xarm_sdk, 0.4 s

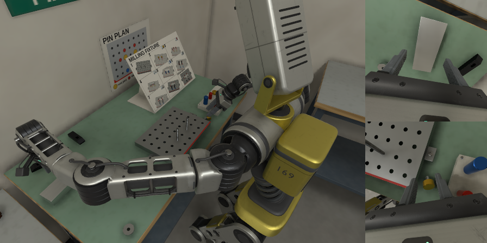R 363 -175 56, 45 37 -81, 63 -78 0, 40. L 524 490 76, 0 0 -100, 96 27 0, 83. Base. Camera -83 535 740, 48 -56 -67, -74 -67 2
right.set_servo_cartesian([363.3, -175.2, 55.8, -179.9, -35.7, 39.1])
right.set_gripper_position(309)
left.set_servo_cartesian([524.1, 489.9, 75.9, 179.9, 0.2, 105.8])
left.set_gripper_position(638)
base.move(0.0, 0.0, 0.0)

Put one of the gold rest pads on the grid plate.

right.set_servo_cartesian([354.0, -185.8, 27.9, -179.9, -35.7, 39.1])
left.set_servo_cartesian([524.1, 489.8, 76.1, 179.9, 0.2, 105.8])
